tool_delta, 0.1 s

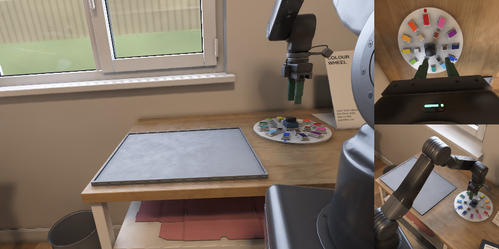R 354 185 738, 0 100 0, -2 0 -100, 43. Base. Camera 312, -2 32 95, 100 7 0

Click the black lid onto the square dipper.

R494528470500500500500 B500500500
